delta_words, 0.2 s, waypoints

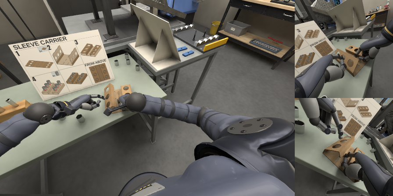R -117 527 349, -8 100 1, -45 -5 89, 0, tips 33 78 95, 29 111 121, 6 40 64, -10 37 59, -22 37 54. L -244 480 324, 39 91 11, -13 17 -98, 0, tips 32 -78 94, 29 -110 121, 5 -40 64, -10 -37 59, -22 -37 55. Base. Camera 534, 0 77 64, 100 0 0

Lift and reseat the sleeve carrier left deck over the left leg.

R right 1 down 13 near 2 tipnear 2 tipright 1i501500500m500500500r500500499l500500500 L right 8 down 12 away 3 tipaway 0t500500500i500500500m500500500r500500500l500500500 B500500500
